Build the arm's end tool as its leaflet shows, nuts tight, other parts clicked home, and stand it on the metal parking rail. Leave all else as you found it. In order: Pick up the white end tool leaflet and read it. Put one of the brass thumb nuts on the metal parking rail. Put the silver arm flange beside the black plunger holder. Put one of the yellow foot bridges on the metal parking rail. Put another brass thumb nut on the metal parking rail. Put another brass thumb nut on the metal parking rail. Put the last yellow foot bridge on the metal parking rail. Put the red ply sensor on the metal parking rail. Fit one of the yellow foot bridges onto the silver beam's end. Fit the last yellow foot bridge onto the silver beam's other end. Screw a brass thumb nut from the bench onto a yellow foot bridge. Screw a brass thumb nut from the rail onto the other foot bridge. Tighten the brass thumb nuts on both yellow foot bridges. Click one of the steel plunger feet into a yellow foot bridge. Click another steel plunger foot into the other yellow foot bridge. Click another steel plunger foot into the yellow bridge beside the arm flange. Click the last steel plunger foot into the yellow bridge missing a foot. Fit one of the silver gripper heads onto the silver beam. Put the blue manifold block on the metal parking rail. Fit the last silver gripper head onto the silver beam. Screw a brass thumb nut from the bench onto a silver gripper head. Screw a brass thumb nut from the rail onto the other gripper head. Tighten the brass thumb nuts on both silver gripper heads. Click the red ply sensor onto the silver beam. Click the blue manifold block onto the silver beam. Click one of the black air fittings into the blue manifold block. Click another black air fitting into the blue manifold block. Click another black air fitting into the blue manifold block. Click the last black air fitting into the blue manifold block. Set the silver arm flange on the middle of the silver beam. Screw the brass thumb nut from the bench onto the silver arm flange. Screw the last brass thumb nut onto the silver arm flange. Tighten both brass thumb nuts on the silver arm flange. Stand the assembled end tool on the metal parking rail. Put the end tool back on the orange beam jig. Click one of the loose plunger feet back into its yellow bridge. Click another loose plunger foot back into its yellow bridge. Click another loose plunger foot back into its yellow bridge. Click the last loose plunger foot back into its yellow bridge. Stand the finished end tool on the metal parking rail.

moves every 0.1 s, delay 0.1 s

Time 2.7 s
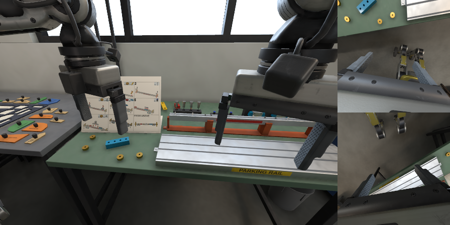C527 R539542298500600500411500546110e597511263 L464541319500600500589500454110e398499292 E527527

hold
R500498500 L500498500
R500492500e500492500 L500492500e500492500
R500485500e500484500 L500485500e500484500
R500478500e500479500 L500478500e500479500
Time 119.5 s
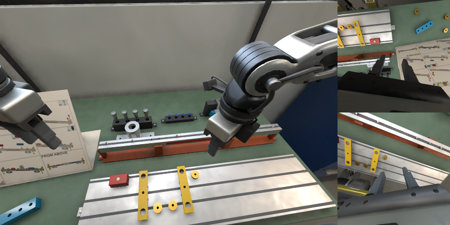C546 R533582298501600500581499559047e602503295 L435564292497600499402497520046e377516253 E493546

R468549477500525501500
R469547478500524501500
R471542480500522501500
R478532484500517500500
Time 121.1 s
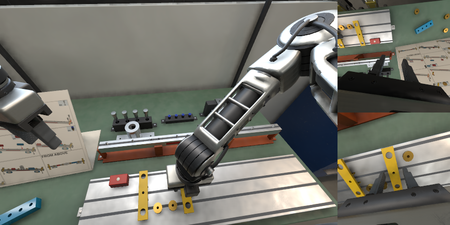C546 R514618285500600500599500512047e565523318 L435564292497600499402497520046e377516253 E493546

hold
hold
R500500500500500500460
R500500500500500500460
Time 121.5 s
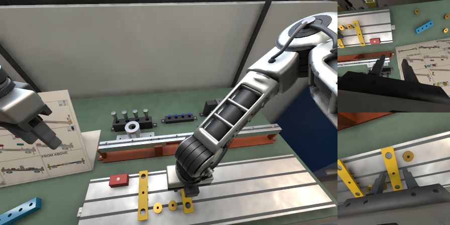C546 R514618285500600500599500512047e565524318 L435564292497600499402497520046e377516253 E493546

R500500500500500500464
hold
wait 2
R500495501 L505505499500499500505
R502488501 L512512497500498500500
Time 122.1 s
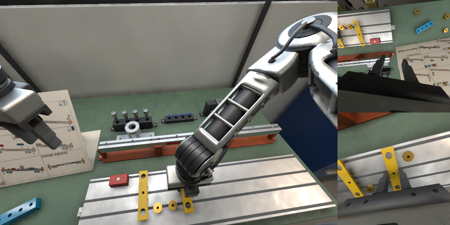C546 R514618285500600500599500512027e565524318 L435564292497600500402497520046e377516253 E493546

R508476504 L522523494500496500497
R515465509e527467488 L531531492500494499500
R524459515 L538537491500492499500
R532460519 L540539490501492499500
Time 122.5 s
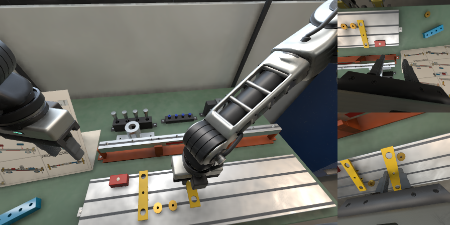C546 R519606287500600500599500512027e572515315 L446575289497600499401497513048e380516260 E493546

R541472524 L541540489501492499500
R548485527e573515461 L541540489500492499500e535510547
R553495530e573535455 L542541490500491499500e540515548
R557500532e562536450 L542540491501491499500e543522544
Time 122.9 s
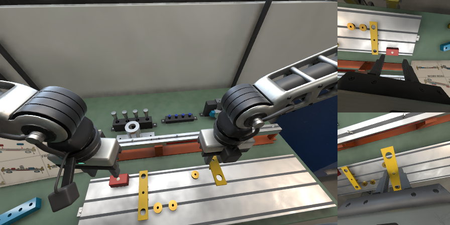C546 R537595298499600500599501512027e600510301 L463592285498600499400498501048e392519280 E493546

R558501533e547530450 L539538490501492498500e543527535
R557501534e535526454 L534534491501493498500e539528526
R558501534 L525526494500495499500e530523518
R558501534 L516516497500497499500e520514509
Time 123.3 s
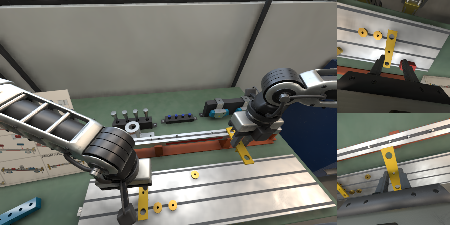C546 R561595312499600500599501512027e621524280 L479608281500600500401500490048e411529296 E493546

R558500533 L508507498
R557501533 L502502499
R555501532
R551501530
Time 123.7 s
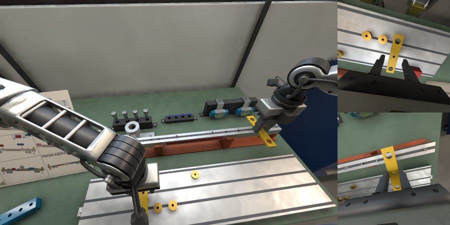C546 R585596326499600500599501512027e627529269 L482611280500600500401500488048e416533299 E493546

R540500523
R526500515
R513500508
hold
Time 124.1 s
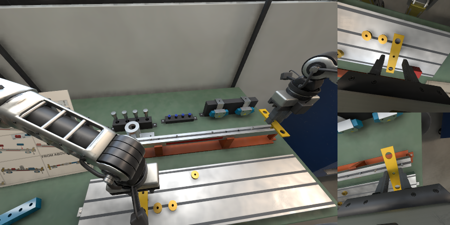C546 R599596334499600500599501512027e627529268 L482611280500600500401500488048e416533298 E493546

hold
hold
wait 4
L499503500
L499507500
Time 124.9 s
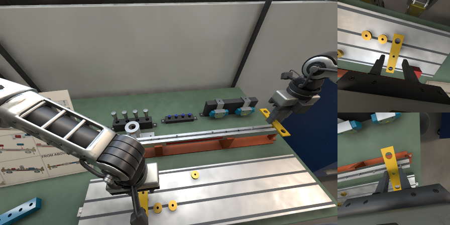C546 R600596334500600500599500512027e627529269 L482611280500600500401500488048e416533298 E493546

L499511500
L500514500
L500513500
L500510500
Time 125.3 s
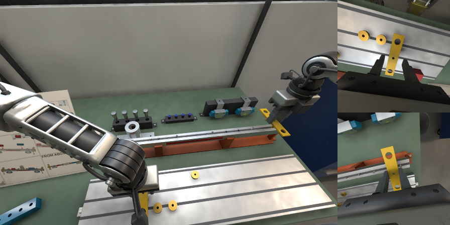C546 R600596334500600500599500512027e627529269 L482615280500600500401500488048e416536298 E493546

L500506501
L500503500
hold
L500501500
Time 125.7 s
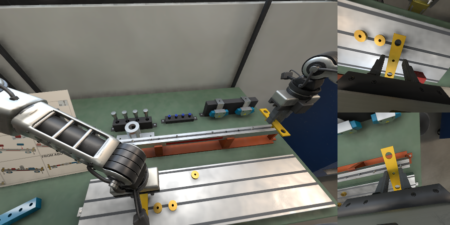C546 R600596334500600500599500512027e627529269 L482618281500600500401500488048e416538298 E493546

L500500500500500500460
L500500500500500500460
L500500500500500500460
L500500500500500500490
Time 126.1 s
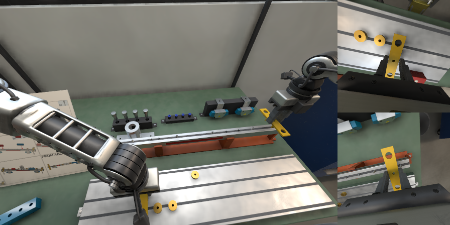C546 R600596334500600500599500512027e627529269 L482618280500600500401500488027e416539298 E493546

L500500500500500500490
L500500500500500500490
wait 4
L500496500
L499491501
L496481505
L492472510
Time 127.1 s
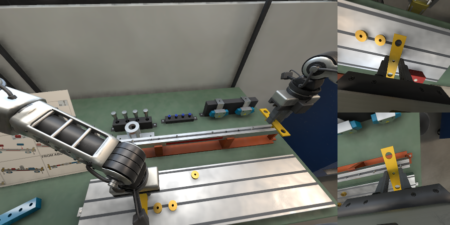C546 R600596334500600500599500512027e627529269 L481616281500600500401500488027e415538298 E493546

L487464516
L483461521e477467485
L477467528e473473480
L473477534
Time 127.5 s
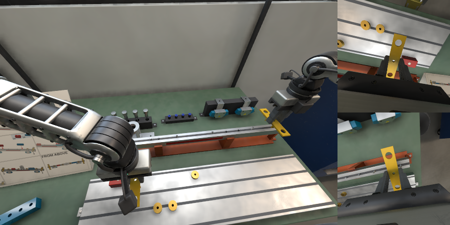C546 R600596334500600500599500512027e627529269 L476602287500600500401500488027e407526294 E493546

L468489539
L466496543
L466499542
L469500537
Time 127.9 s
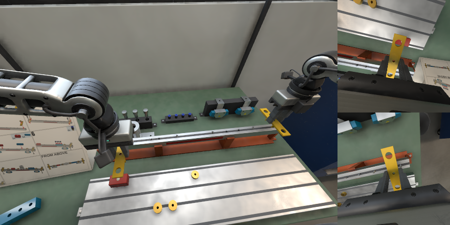C546 R600595334500600500599500512027e627529269 L463596303501600499401501488027e396523284 E493546

L477500527501500501500
L486500518
L494500509
hold
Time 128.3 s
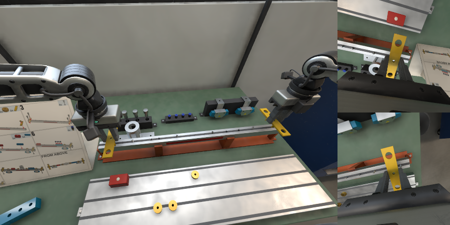C546 R600595334500600500599500512027e627529268 L453596315500600500401500488027e392524281 E493546

hold
hold
hold
L498501500
R501500500 L495503499
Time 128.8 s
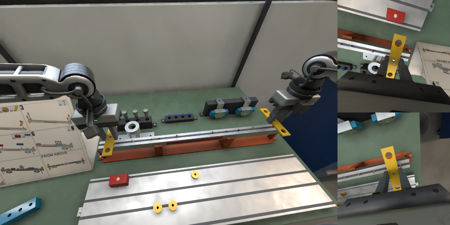C546 R600596334500600500599500512027e627529268 L453596316500600500401500488027e392524281 E493546

R503502501 L490506499e493500493
R506504501 L487508499e494500493
R510507501 L488508499501499500500
R513510502 L491507499
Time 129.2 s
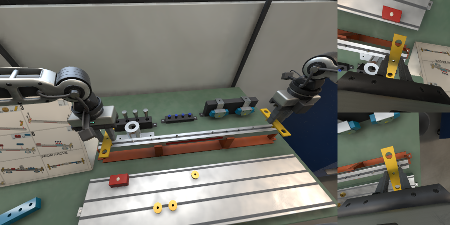C546 R601596335500600500599500512027e627529268 L449598316500600500401500488027e390524279 E493546

R511509502 L495506499
R506507501 L498505500
R502506500 L499505500
R501506500 L500506499
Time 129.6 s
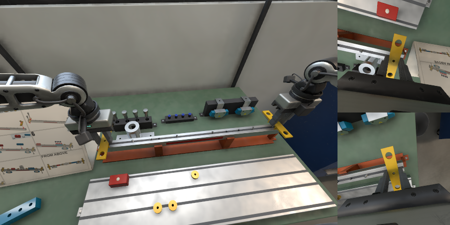C546 R605600335500600500599500512027e627530268 L446601315500600501401500487027e388525277 E493546

R500508500 L500508500
R500509500 L500508500
R500508500501500500500 L500506500
R500505500 L500504500
